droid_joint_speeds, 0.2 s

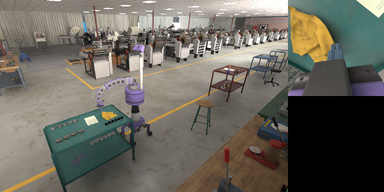R joints -31 27 26 8 6 24 -55, 664 18 63, -2 24 -97, 55 -81 -21, 1. Torso joints 154. Base. Camera 1516 1916 1256, -61 -67 -43, -74 67 0

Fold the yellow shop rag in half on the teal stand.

[0.38, 0.20, -0.16, -0.22, 0.58, 0.20, -0.20, 0.98, 0.000, 0.000, 0.000, 0.00]
